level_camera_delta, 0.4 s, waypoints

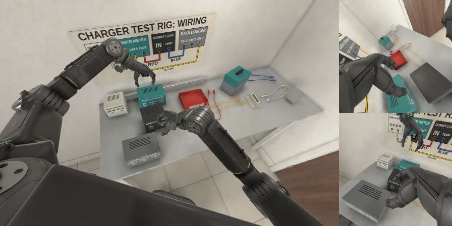R -36 487 274, -50 85 -18, -34 0 94, 52, tips 13 7 104, 20 71 106, 5 72 105, -8 34 56, -18 33 50. L -117 442 493, 4 99 -11, -95 0 -32, 61, tips 13 -3 104, 20 -76 105, 5 -76 105, -8 -34 56, -18 -33 50. Base. Head 14 54. Camera 706, 0 81 58, 100 0 0

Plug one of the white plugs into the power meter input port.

R500606500500500500501t500500500i500500500m500501500r499500500l500500500 L500606500500500500501t500500500i500500500m500500500r500500500l500500500 B500500500
